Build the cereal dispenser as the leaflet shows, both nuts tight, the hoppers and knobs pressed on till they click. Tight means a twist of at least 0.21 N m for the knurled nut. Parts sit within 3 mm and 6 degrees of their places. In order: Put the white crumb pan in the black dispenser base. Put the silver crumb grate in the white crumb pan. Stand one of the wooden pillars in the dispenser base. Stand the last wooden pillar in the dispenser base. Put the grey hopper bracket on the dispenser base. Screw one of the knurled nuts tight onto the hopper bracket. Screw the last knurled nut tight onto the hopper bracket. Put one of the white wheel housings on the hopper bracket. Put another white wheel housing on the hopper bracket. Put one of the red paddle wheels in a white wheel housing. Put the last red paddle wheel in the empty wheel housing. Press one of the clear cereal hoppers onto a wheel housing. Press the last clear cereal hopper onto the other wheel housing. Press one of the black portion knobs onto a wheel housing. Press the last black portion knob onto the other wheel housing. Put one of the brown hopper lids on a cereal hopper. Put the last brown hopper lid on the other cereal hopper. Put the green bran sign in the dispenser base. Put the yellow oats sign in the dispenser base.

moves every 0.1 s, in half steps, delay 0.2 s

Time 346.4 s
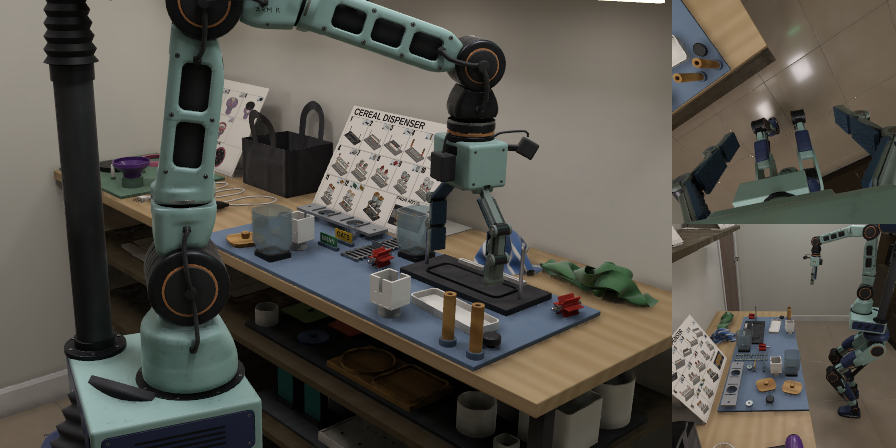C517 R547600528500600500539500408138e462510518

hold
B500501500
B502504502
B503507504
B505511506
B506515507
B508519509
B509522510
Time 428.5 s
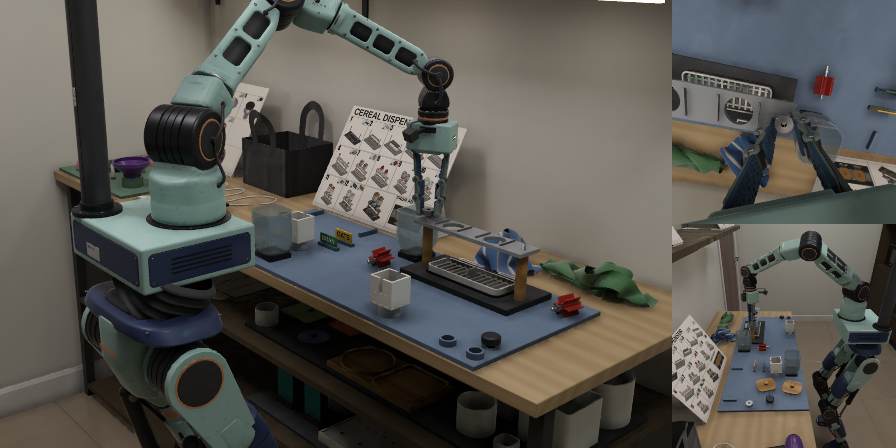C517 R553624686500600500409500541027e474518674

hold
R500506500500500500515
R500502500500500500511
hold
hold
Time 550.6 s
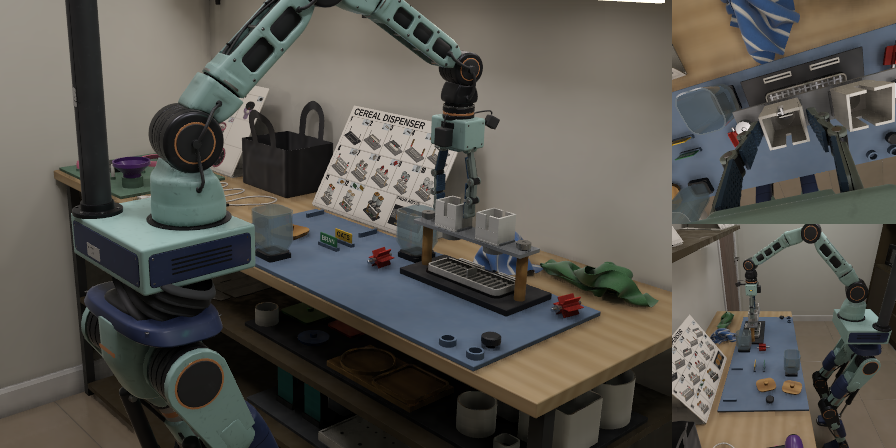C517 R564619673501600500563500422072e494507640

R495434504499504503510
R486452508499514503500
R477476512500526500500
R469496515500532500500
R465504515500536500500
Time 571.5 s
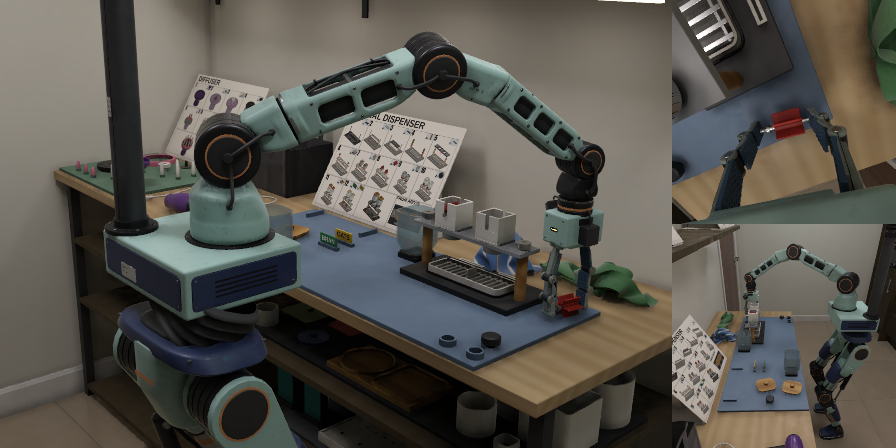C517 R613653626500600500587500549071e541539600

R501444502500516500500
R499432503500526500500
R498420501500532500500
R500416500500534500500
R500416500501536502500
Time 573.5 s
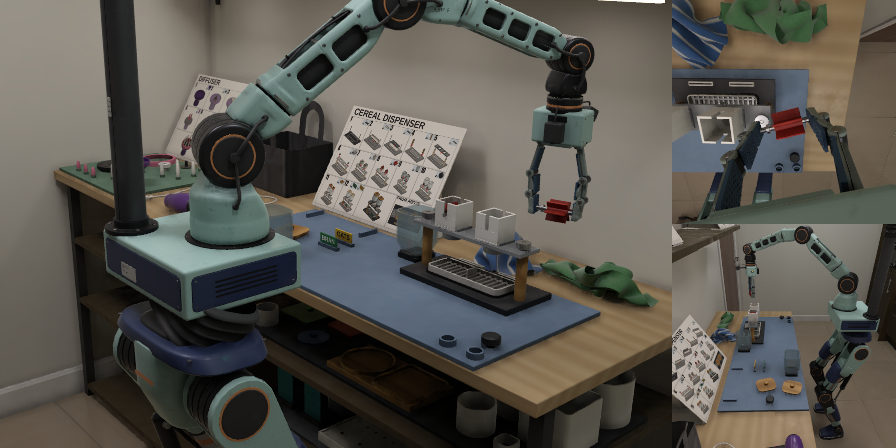C517 R605607632500600500580500440071e524513607

R486484512498536501500
R484486513498536501500
R485490515500536500500
R486494512500536500500
R486498512500536500500
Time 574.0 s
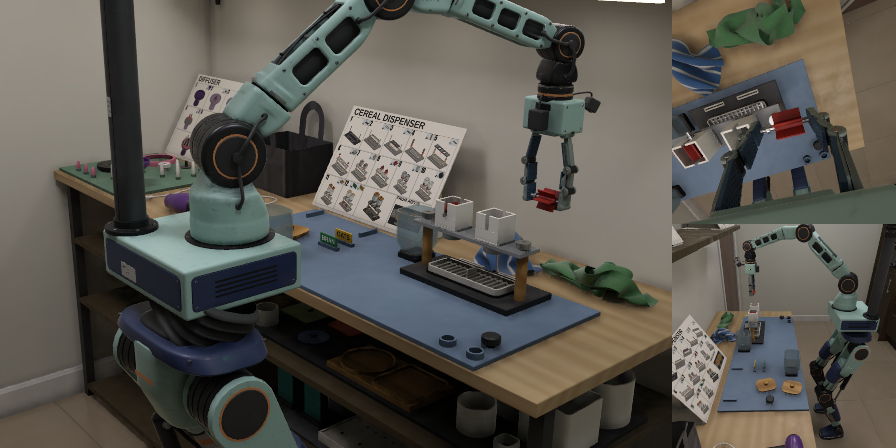C517 R601603636500600500555500416071e520510610

R483500516500536500500
R483500516500536500500
R486500514500536500500
R486502514501536502500
R485502515501536502500
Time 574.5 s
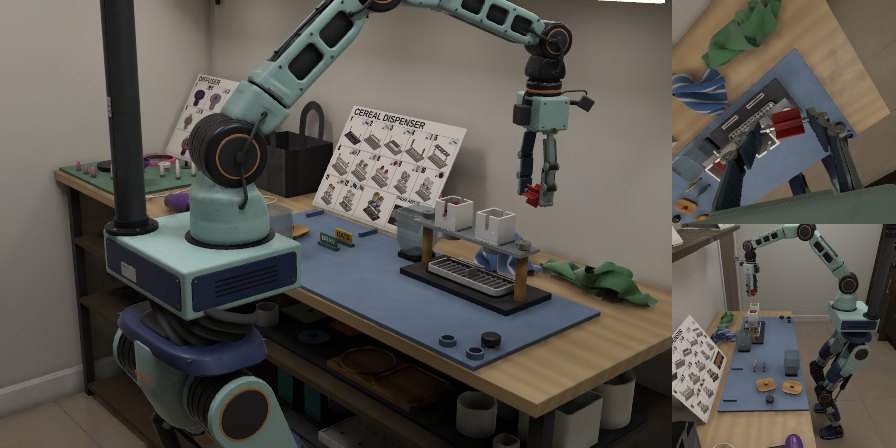C517 R597602639500600500523499403071e516508613

R484502513500536500500
R484500513499536498500
R484502513500538500500
R485500515500536500500
R484500513500534500500
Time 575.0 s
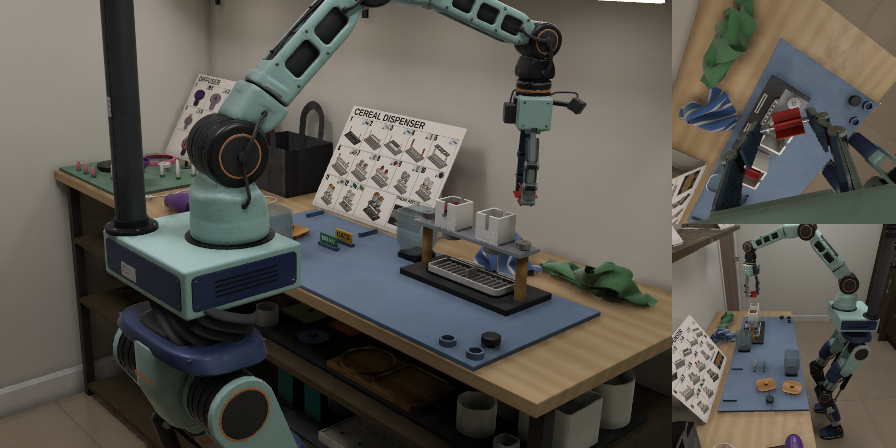C517 R593603643500600500489500401071e513507617

R484500513500536500500
R485502515500538500500
R486502514500536500500
R485502515500536500500
R485500515500536500500
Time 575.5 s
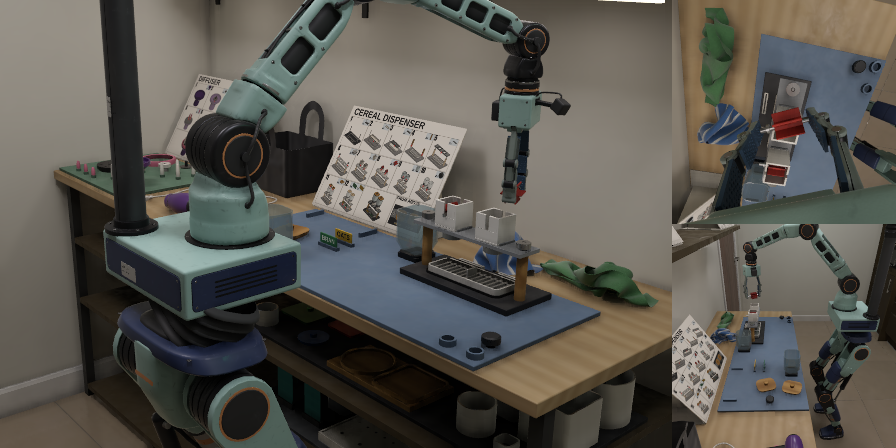C517 R589603647500600500455500411071e510505620

R485500515500534500500
R486502512500532500500
R489504509500526500500
R490506508500518500500
R495514504500510500500
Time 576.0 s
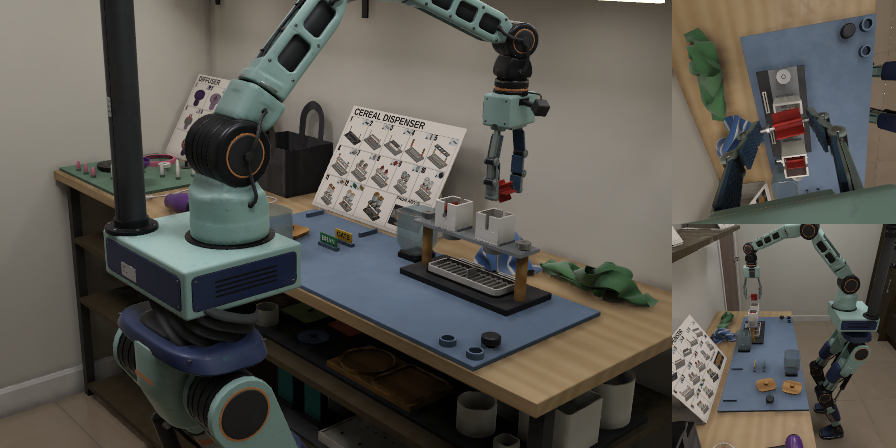C517 R584604651500600500429500430071e506504623

R498520501
R500522500
R500522500500500500500
R500514500
hold
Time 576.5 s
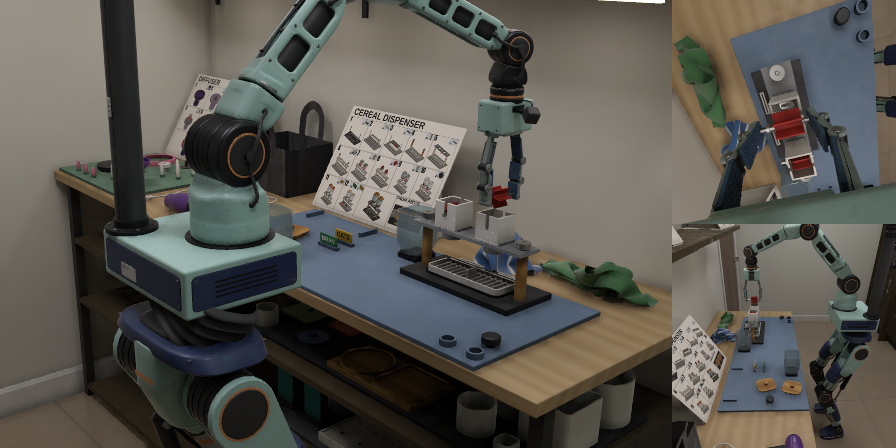C517 R583608652500600500423500437071e506505624

hold
R502506499
R501516497500502500500
R499518498
R500516500
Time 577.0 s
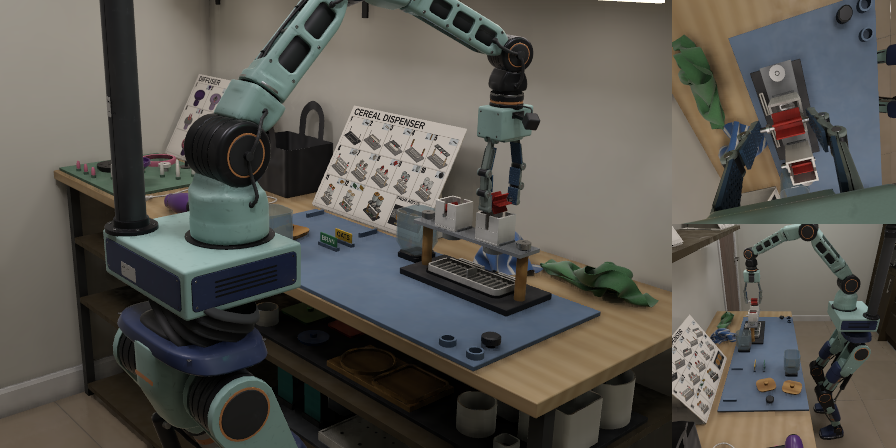C517 R583610652500600500422500437071e507506625

R500516500
R502518499
R502518499
R501516502
R501516502
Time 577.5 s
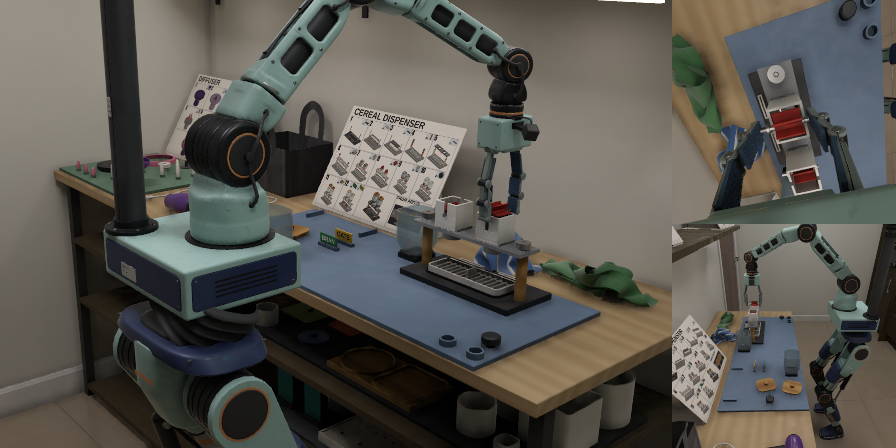C517 R583615651500600500422500437071e508507626

R498516501
R498516501
R498516501
R499516498
R499514498
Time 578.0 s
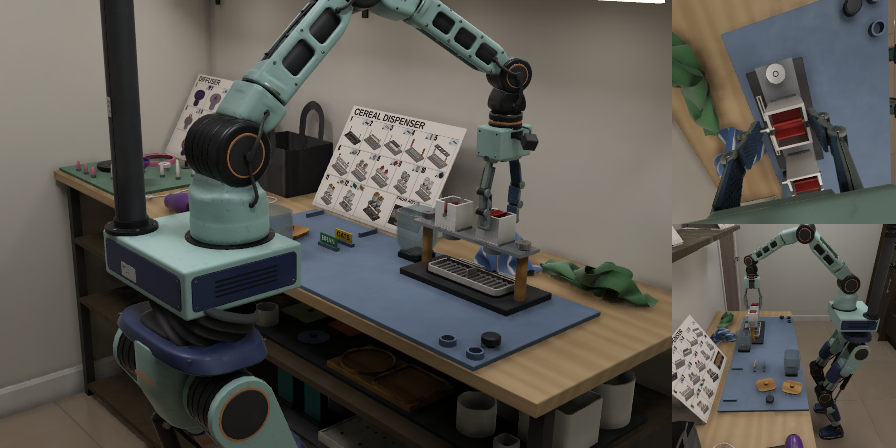C517 R583620652500600500422500437071e509509627

R500508500
R500504500
hold
hold
R500504500500500500514
hold
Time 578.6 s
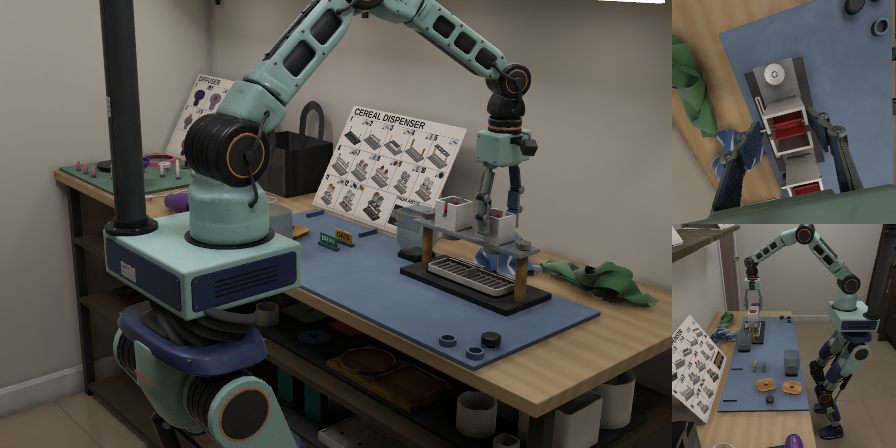C517 R583622651500600500422500437071e510510627

hold
hold
hold
hold
hold
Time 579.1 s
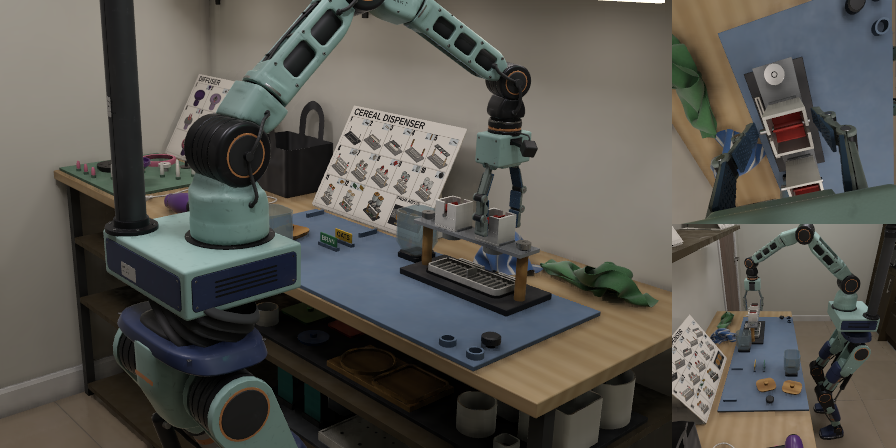C517 R583622651500600500422500437086e510510627

R500482500
R500462500
R498440501
R494428502500500500515
R486438519
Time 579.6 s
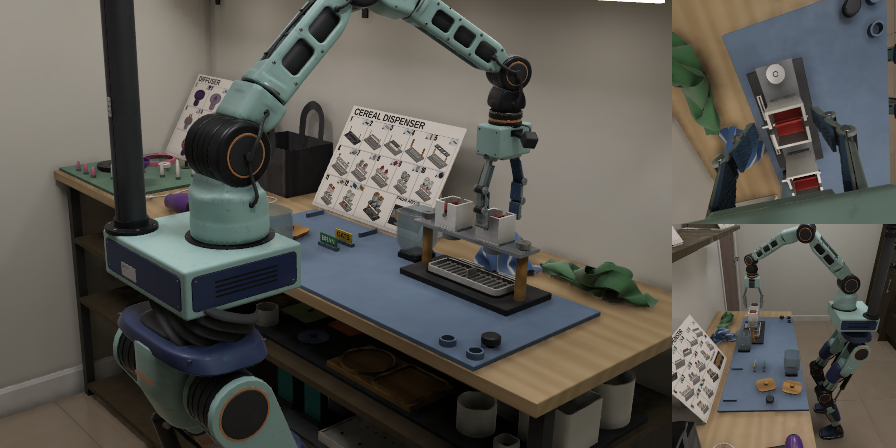C517 R583617651500600500422500437086e509508626

R474458541
R461482564
R452496578499498503500
R449502582
R450502583
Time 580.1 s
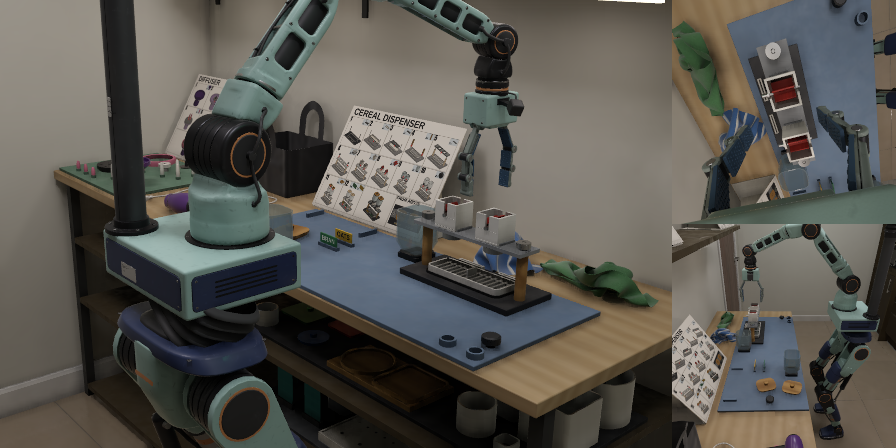C517 R576605662500600500422500437101e502503626

R450500583
R453500580
R451502581
R451504581
R449504582502498499500
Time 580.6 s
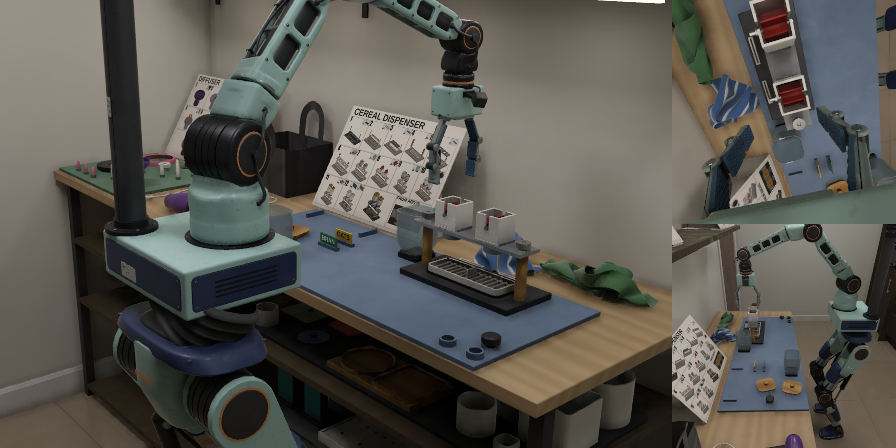C517 R563605684500600499422499437101e496505635

R452506578
R460518564
R471536551
R483558537
R496568521
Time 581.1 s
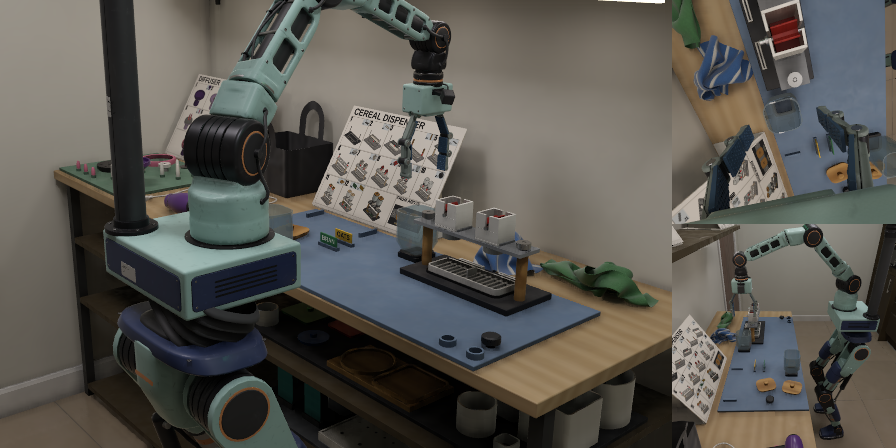C517 R550608703500600500423500436101e492510643

R500562511
R502552506
R501542502
R502530499
R502516499
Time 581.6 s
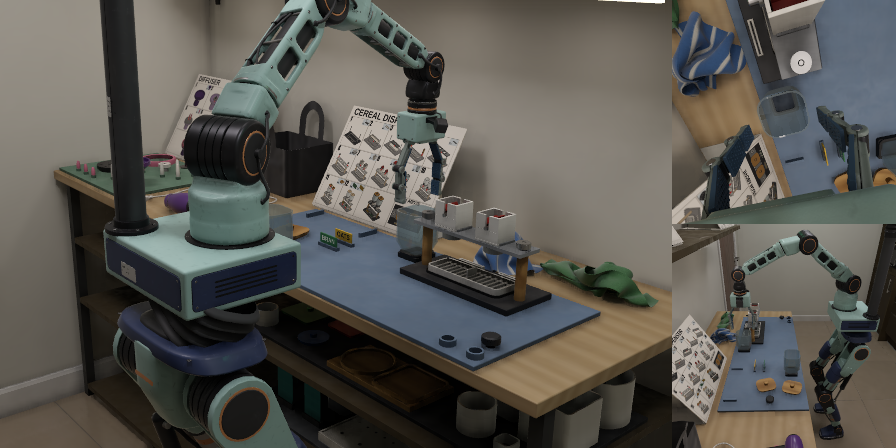C517 R549624708500600500423500436101e493517650

hold
hold
hold
R499512498
R501524497
R502532499
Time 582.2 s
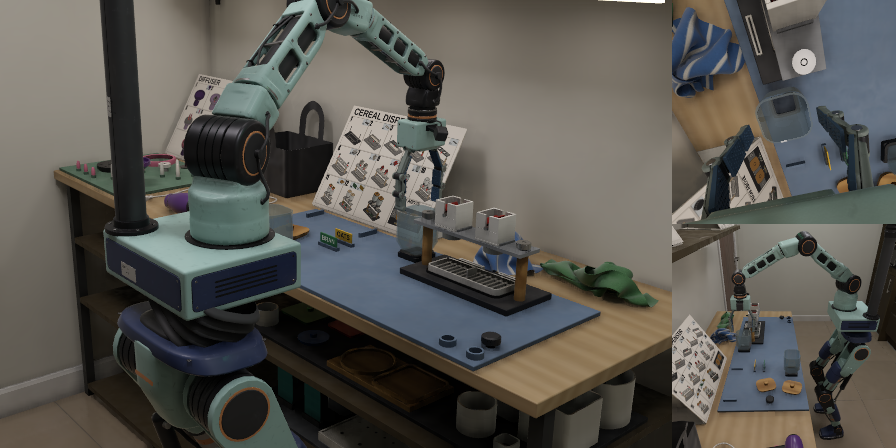C517 R549627708500600500423500436101e494519651

R500532500
R499528498
R499522498
hold
R500504500
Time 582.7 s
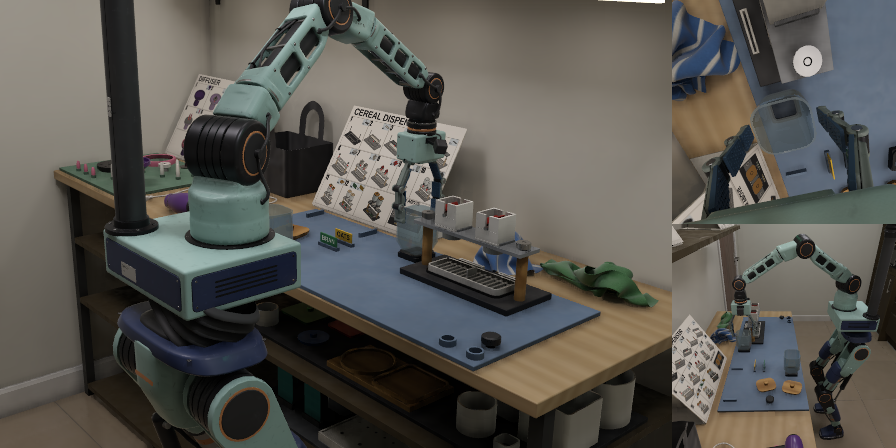C517 R549635708500600500423500436101e495522653

hold
hold
R500500500500500500469
hold
hold
hold
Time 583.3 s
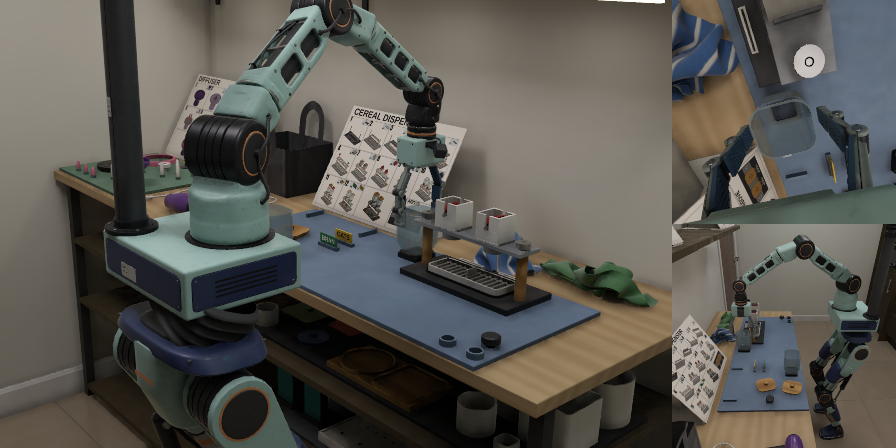C517 R549636707500600500423500436100e496523653

hold
hold
hold
hold
R500484500
R499466503
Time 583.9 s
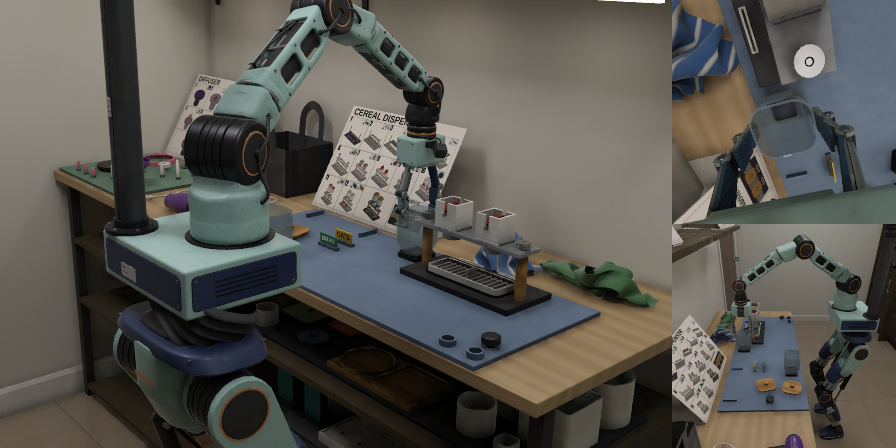C517 R549636707500600500423500436083e496523653

R499452503
R497448503
R496442500498496501500
R494434496500490500500
R491422493500482500500
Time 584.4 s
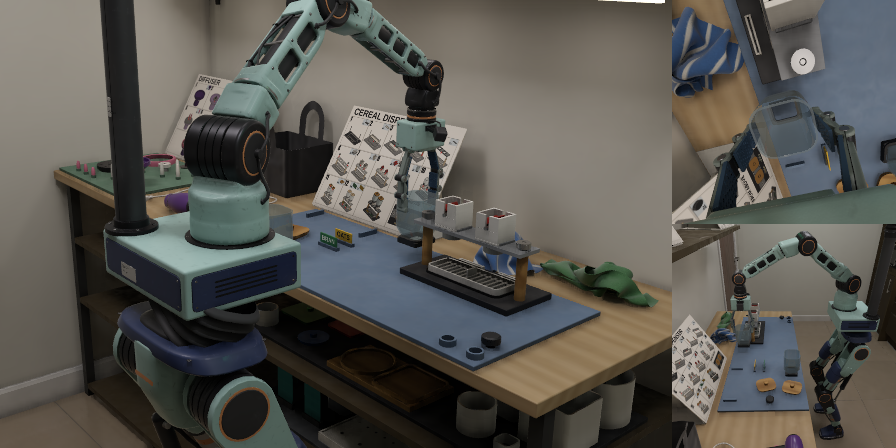C517 R549626708500600500423500436083e494519651

R485412491500478500500
R485408489498476501500
R488410486498474501500
R491410484500474500500
R494416481500474500500
